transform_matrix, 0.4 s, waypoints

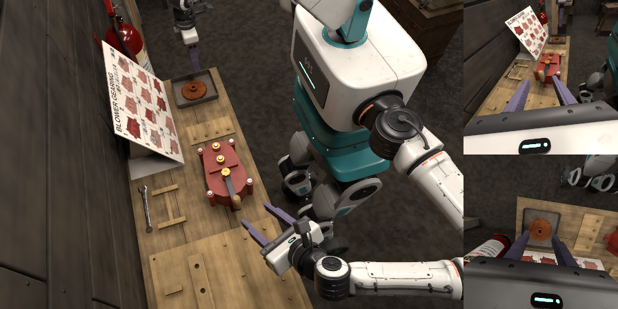R 398 -399 967, 1 0 -100, -2 100 0, 60. L 370 267 1041, 30 -79 -53, -93 -36 1, 60. Base. Camera 459 559 1824, -8 -52 -85, -96 27 -7
right matrix: -1.000 -0.020 0.008 0.398 -0.020 1.000 -0.002 -0.399 -0.008 -0.002 -1.000 0.967; gripper: 0.060
left matrix: 0.194 -0.934 0.299 0.370 -0.494 -0.356 -0.793 0.267 0.848 0.006 -0.531 1.041; gripper: 0.060
base: 0.000 0.000 0.000

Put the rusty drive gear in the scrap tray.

right matrix: -1.000 -0.021 0.001 0.392 -0.021 1.000 -0.001 -0.399 -0.001 -0.001 -1.000 0.989
left matrix: 0.194 -0.934 0.299 0.370 -0.494 -0.356 -0.793 0.267 0.847 0.006 -0.531 1.041
